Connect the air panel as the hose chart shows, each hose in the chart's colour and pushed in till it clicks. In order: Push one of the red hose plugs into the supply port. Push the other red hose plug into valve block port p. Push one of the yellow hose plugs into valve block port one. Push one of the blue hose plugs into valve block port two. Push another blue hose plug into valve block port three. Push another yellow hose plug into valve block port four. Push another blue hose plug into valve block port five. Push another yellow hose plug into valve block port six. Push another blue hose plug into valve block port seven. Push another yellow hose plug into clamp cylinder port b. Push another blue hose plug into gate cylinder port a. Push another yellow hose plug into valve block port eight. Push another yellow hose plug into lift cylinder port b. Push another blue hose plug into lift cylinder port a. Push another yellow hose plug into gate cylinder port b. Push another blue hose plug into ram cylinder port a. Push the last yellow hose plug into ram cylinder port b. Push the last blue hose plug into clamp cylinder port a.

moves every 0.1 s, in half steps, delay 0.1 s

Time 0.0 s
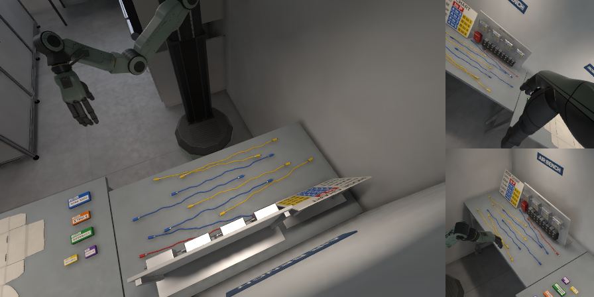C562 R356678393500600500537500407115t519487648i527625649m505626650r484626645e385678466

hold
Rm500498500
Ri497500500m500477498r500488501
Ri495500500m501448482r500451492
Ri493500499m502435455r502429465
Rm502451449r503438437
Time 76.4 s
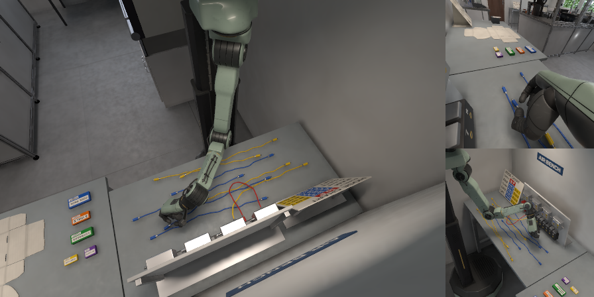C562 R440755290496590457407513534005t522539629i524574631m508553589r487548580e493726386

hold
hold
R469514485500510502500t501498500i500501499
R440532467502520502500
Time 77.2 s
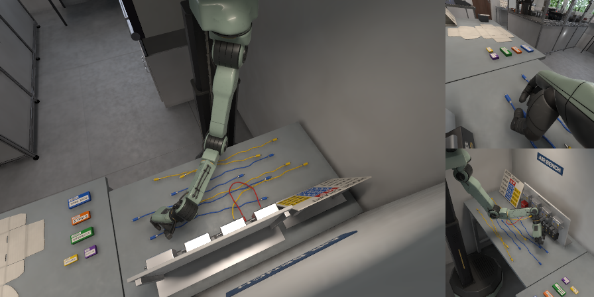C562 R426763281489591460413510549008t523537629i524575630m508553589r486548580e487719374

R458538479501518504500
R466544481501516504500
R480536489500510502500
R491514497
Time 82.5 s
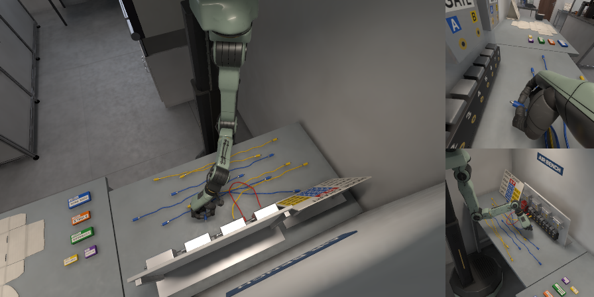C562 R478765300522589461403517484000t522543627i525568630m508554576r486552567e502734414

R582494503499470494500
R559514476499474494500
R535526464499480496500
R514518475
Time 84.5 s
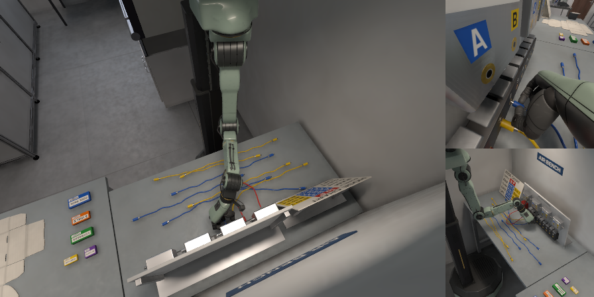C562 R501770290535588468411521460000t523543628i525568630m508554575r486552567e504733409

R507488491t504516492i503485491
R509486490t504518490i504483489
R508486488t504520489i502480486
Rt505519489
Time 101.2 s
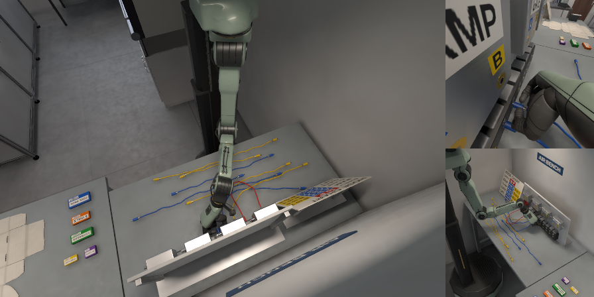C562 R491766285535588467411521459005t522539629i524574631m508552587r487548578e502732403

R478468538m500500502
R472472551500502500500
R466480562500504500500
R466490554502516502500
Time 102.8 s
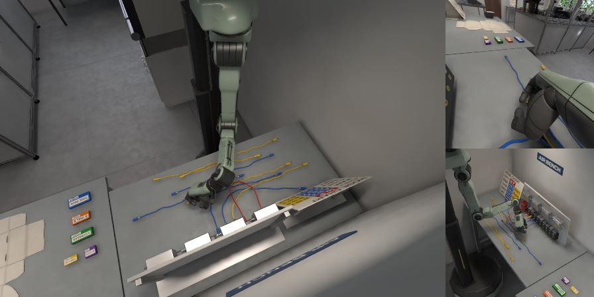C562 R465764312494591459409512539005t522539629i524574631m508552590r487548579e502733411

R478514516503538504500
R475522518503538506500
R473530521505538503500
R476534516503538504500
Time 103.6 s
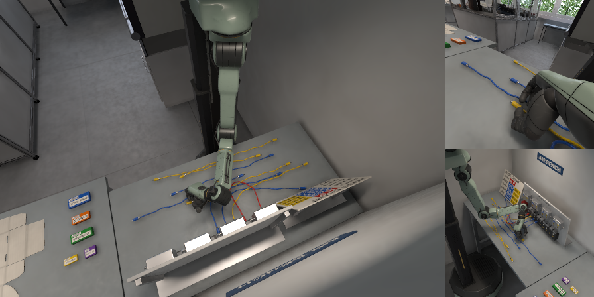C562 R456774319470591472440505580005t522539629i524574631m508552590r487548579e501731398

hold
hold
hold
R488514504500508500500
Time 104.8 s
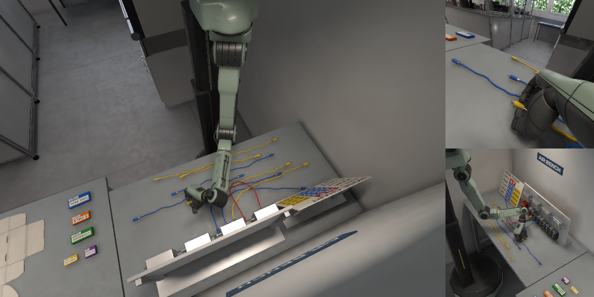C562 R452781320468591474445505584005t522539629i524574630m508552590r487548579e500730397

hold
Rt500503500i500497501
Rt500504500i500496501
Rt500504500i500495500
R502504498500500498500t500504500i501495500
Rt500499499i500499499
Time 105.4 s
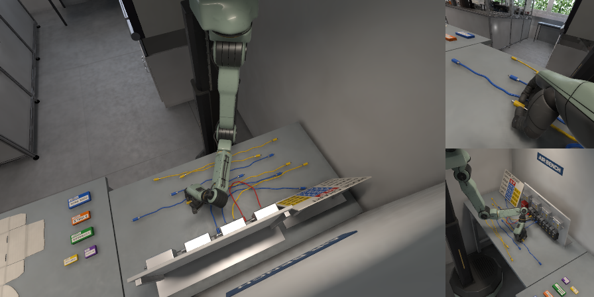C562 R452781320468591474445505584001t522542629i524572631m508552590r487548579e500730397

Rt501507496i502491496m500500498r500500499
Rt502516491i503483491m500499496r500500496
Rt503522487i504479487
R500488500500494500500m500500496r500500496
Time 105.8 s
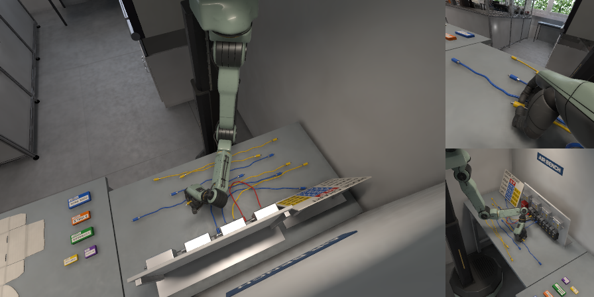C562 R453781320469591474445505584000t522543628i525569630m508552588r487548578e500730397

R500464498500482498500i504479487m500500496r500500497
R503450495497472496500t503520489i503481488m500500496r500500497
R509452490497466496500t503516492i503484491m500500496r500501497
R515460483497464496500t502514493i502486492m500500496r500501497
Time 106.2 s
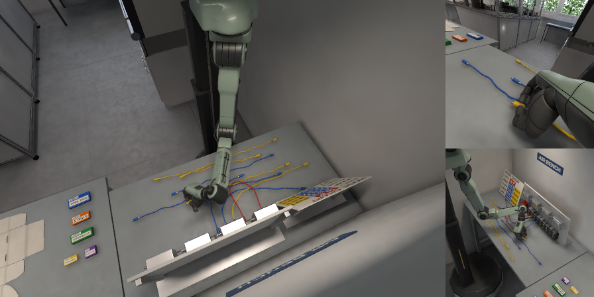C562 R453775319473592470436507576000t522544628i525569631m508552583r487548573e500731401

R524466472497462496500t503513493m500500496r500501497
R525474469497462496500t502509496i502490495m500500496r500501497
R522480472497462496500m500501497r500501497
R520484474497462496500r500501498
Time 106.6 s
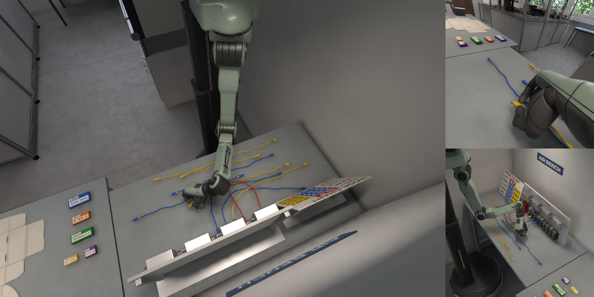C562 R458767314486592463417510555000t522544628i524569631m508552578r487550570e501732405

R522486474495464497500t502511495i502489494m500502499r500502498
R524488472495464495500t502513493i503487492
R525488469497462494500i503488493m500501499
R521488470497462496500i503487492
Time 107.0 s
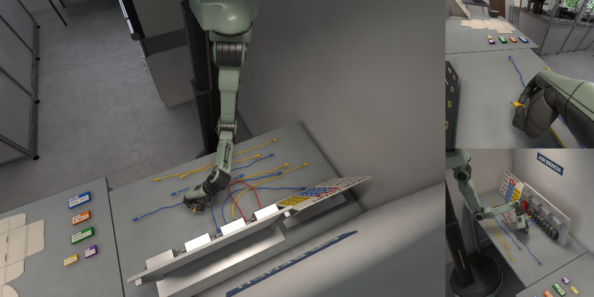C562 R464764308500591459405514529000t522544628i525568631m508554576r487552567e501733408

R520490474497462496500t502515492i501485491
R524492472497462494500t502517490i501483489
R530496461495462495500t503520488i499482488
R531502454495462497500t505522486i496482488
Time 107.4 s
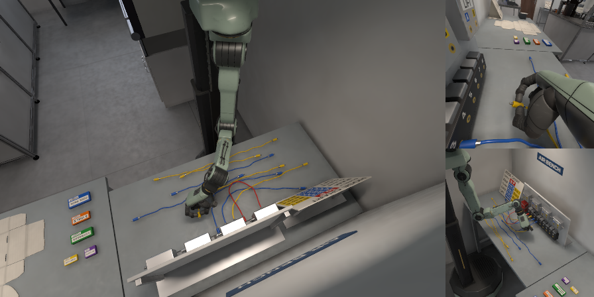C562 R470762301515590460401517500000t521544629i533566630m508554575r487552567e501733409

R524512460497462496500i501480487
R514520463497464494500i504480486
R511526466497464494500
R508520474497472496500
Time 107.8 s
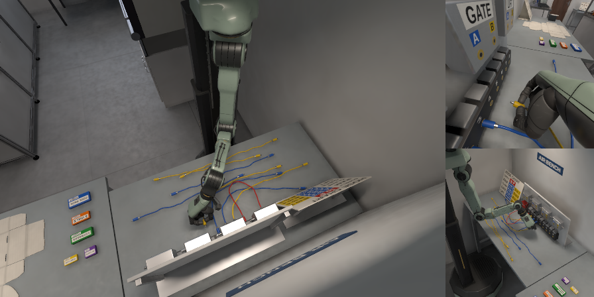C562 R475764292529589465406520472000t520544628i525568631m508554575r487552567e500732406

R504510487498486498500
hold
Rt506518490i504483489
Rt505514493i503487492m500501498r500501499
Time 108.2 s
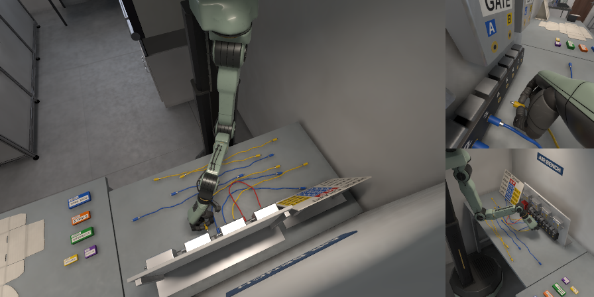C562 R477767289535588468411521459000t520544628i524568631m508554575r487552567e499732405

Rt504510495i502491495
Rm500501500
Rt503510495m500500501r500499500
R502502498
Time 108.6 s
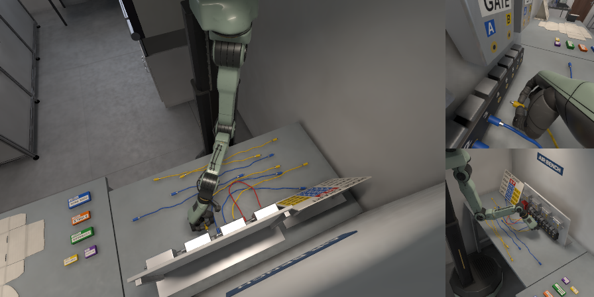C562 R477767289535588468411521459000t522544628i525568631m508555574r487553566e499732405

R508510485
R513518469498500498500
R513516469
R509508480t504512493i502489493m500499501r500500501
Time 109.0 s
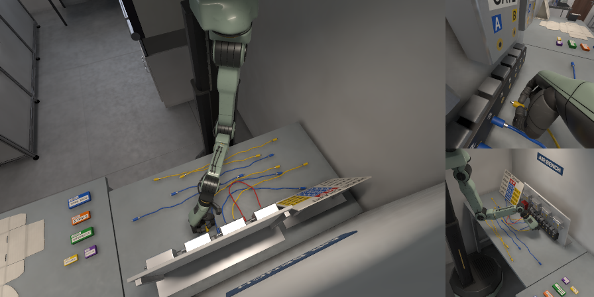C562 R478769285536587467411521459000t522544628i525568631m508555575r487552566e499732403

R506500485t503512494
R504498487t503510495i501491495
R504500489
R504498489t503513493i501489493
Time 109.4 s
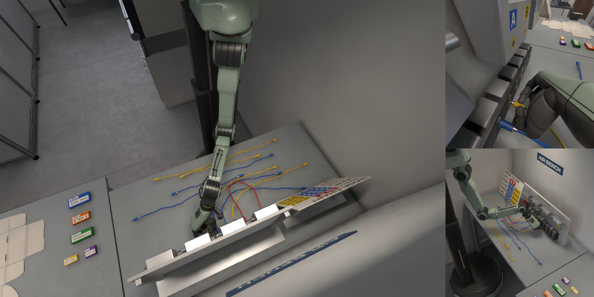C562 R480770282536587467411521459000t522543628i525568631m508554576r487552567e499731400

R504496489t504515492i502487492
R504492489t505517491i503485491
R507488491t506519489i504483489
R509484490t506521488i504481488
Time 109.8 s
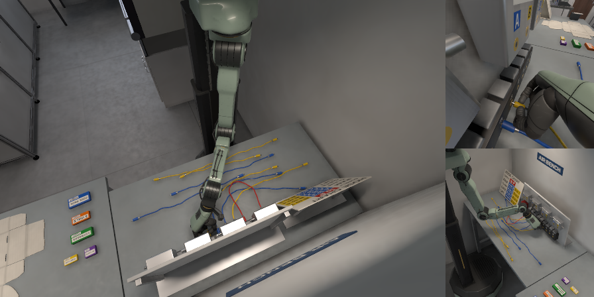C562 R480770281536587467411521459000t520544628i524568631m508554576r486552567e499731399

Rt506522487i503480486
hold
R505492491t506521487
hold
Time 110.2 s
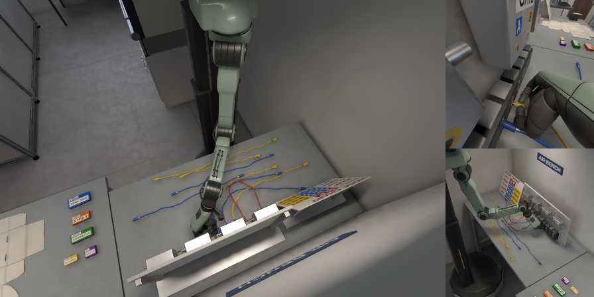C562 R481768281536587467411521460000t521544628i525569631m508554576r486552567e499731399

R507492491
R510490486
R513488482
R517488479498500500500
R518490477t505520488
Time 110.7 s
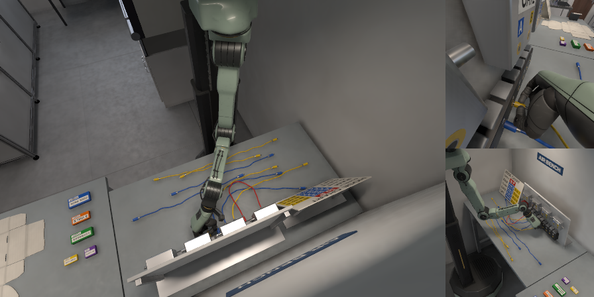C562 R481768280536588467411521460000t520545628i524569632m508554576r486552567e499730398

R515490479
R511488482
R507490491
R500492498
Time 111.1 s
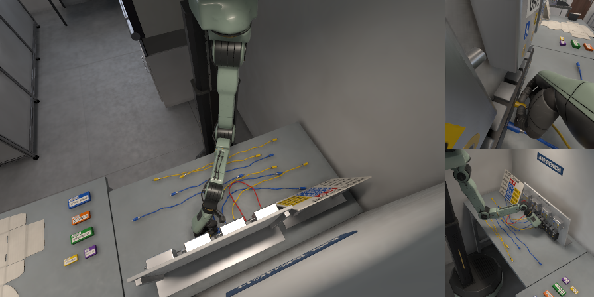C562 R482768279535588467410522461000t519545628i524570632m508554576r486552567e499730396

R498494502
R497494507
hold
hold
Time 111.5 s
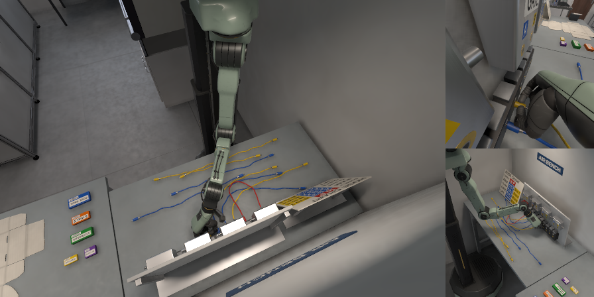C562 R482768279536587467411521460000t520545628i525570632m508554576r487552567e499730398

Rt503516491i503483489
Rt501505497i501494497
Rt500499500i499500500
Ri499501500
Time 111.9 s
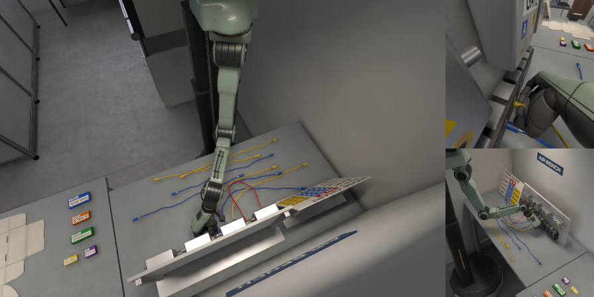C562 R481768279535588467411521460000t520545628i525570632m508554576r486552567e499730398

Rt500499500
Rt500499500i500501500
Rt500496500i500503499
Ri500504499
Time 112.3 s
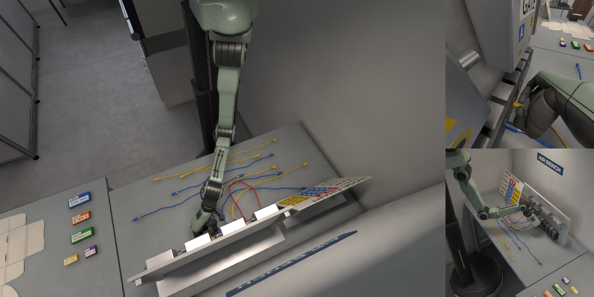C562 R481767280536587467411521460000t520544628i524571632m508554576r486552567e499730398

Rm500499503r500499502
Rt501498500i500501499m500499507r500497507
R498498500m500500508r500497508
R495486505m500500507r500498508
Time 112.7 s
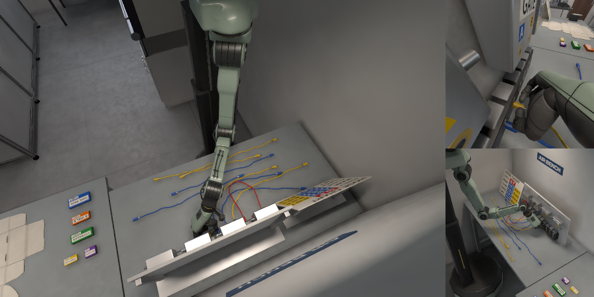C562 R481767280536587467411521460005t521540628i524575631m508553580r487550571e499730398

R490474512t501499500i499499500m500500507r500499506
R482470525r500500504
R476470538m499500504
R468474552r500500501
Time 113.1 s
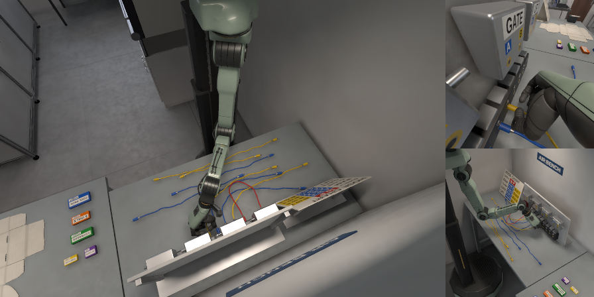C562 R478762284535587466411521460005t522539628i524574631m508552588r487548579e499731400

R457480556502504500500
R442488542502518502500
R433496523503530504500
R425504511503536504500
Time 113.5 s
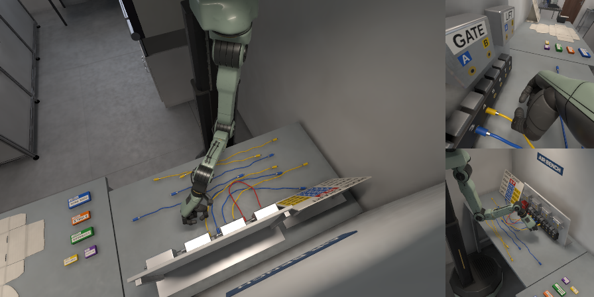C562 R467758294532588464407520468005t522539628i524574631m508552589r487548579e498732406

R419506503503538506500
R419506503503538506500
R420506505503538506500
R421506503503536506500
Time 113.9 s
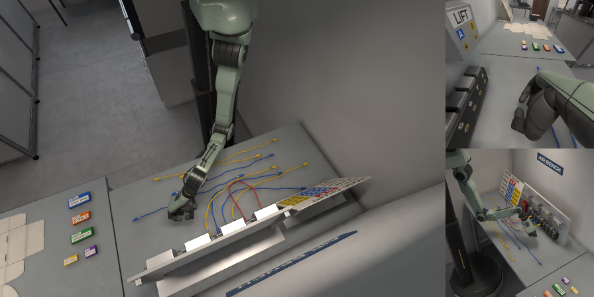C562 R449759295518589459402518496005t522539628i524574631m508552589r487548579e495731402

R419504501503536506500
R419504501505538505500
R419506503505538505500
R421506503503538506500
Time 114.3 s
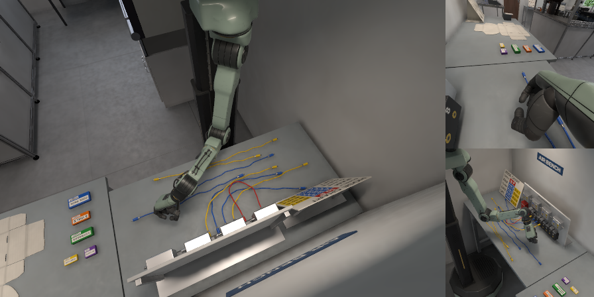C562 R431760296504591458404515523005t522539628i524574631m508552589r487548579e491729395

R421506503503538506500
R423506503503536506500
R427506502503536506500
R433508501503538506500
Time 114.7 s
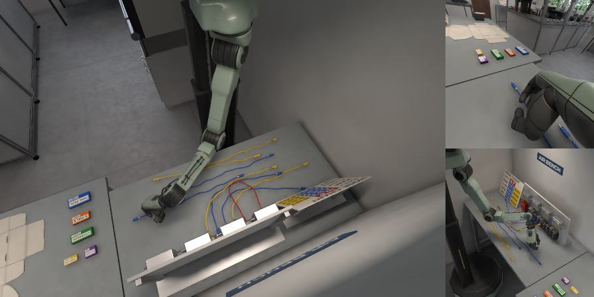C562 R413762297489591461414511549005t522539628i524574631m508552589r487548579e485724385

R437512500503536506500
R438522502503532506500
R440530502503528504500
R449534500503526504500
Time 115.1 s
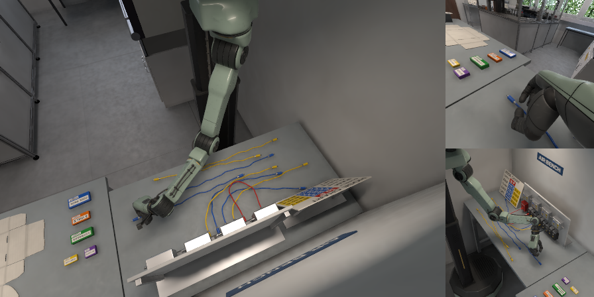C562 R398766297477591467429507570005t522539628i524574631m507552589r487548579e477717375

R462536500503524504500
R471534499500520502500
R484520499500512502500
hold
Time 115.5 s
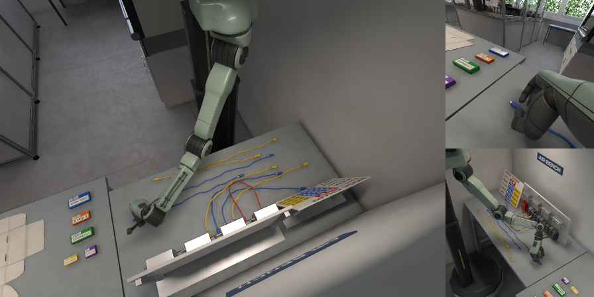C562 R389774297470591472442506581005t522539628i524574631m508552589r487548579e470708365

hold
hold
hold
hold
R491512506
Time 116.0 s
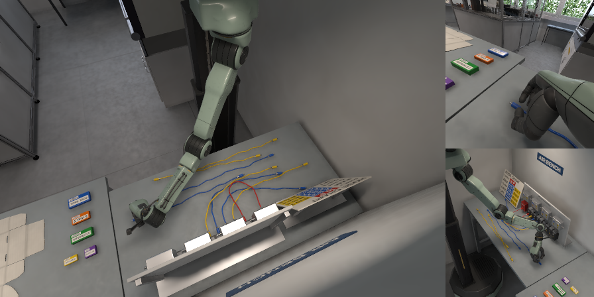C562 R389774297470591473442505581005t522539628i524574631m508552589r487548579e469707364

R481524509500498500500
R485526507
R494524503
R500518500
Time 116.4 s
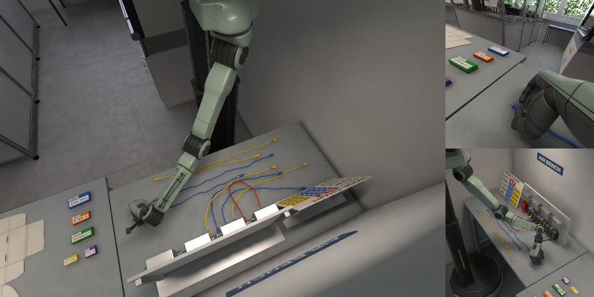C562 R387778299470591473441505581005t522539628i524574631m508552589r487548579e467706364

R502512498
hold
R500502502
hold
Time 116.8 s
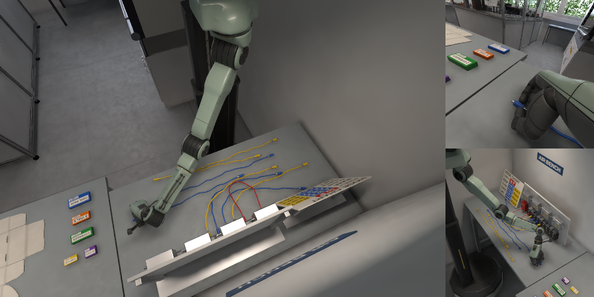C562 R387781298470591473441505581005t522539628i524574631m508552589r487548579e467704363

R500502500
hold
hold
Rt500501501i500498500
